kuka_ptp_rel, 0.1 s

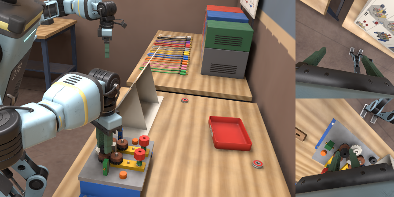R joints 92 65 -74 122 82 -92 -160, 408 -305 131, 0 0 -100, -58 81 0, 27. L joints 114 75 -86 117 -87 95 -137, 412 381 209, 0 0 -100, 0 -100 0, 110. Torso joints 445. Base. Camera 426 -1023 654, 13 89 -45, 99 -12 6

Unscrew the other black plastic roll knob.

R: PTP_REL {A1 0.63, A2 0.29, A3 -0.95, A4 0.13, A5 0.02, A6 0.75, A7 -0.55}
R: GRIP(0.2)
L: PTP_REL {A1 -0.09, A2 -0.02, A3 -0.07, A4 -0.02, A5 -0.05, A6 -0.07, A7 0.00}
